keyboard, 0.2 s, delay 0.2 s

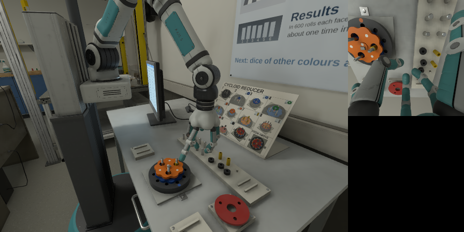R 97 319 495, -1 100 0, 90 0 -43, 27, tips 0 -21 146, 113 -37 129, 13 17 147, -13 17 146, -112 -37 129. Base. Camera 436, -1 37 93, 100 3 0

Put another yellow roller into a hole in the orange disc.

> d37 f18 w6
